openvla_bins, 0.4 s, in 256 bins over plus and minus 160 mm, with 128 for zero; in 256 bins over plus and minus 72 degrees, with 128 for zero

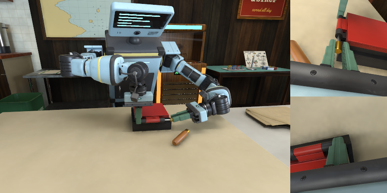R -28 102 685, -1 95 32, -99 3 -12, 0. L 128 93 705, -96 27 -3, -12 -31 94, 15. Base. Camera 373, 0 -95 -32

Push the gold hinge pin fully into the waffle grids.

128 128 128 128 128 128 0 126 128 128 128 128 128 0 128 128 128
